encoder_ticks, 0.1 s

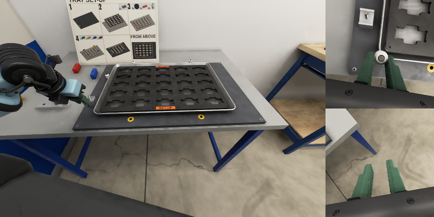R joints 25 73 25 125 -112 96 37, 436 -488 140, 48 -12 -87, -22 -98 1, 24. L joints 66 75 -26 128 -111 94 51, 457 397 108, 41 8 -91, 17 -99 -1, 21. Torso joints 404. Base. Camera 192 18 432, 66 15 -73, 22 -98 0
2333,2882,2336,3467,779,3140,2466,24,2801,2898,1757,3502,786,3121,2632,21,404,0,0,2048

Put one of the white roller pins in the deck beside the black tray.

2331,2880,2337,3467,778,3140,2465,24,2882,2787,1688,3545,740,3225,2739,14,404,0,0,2048
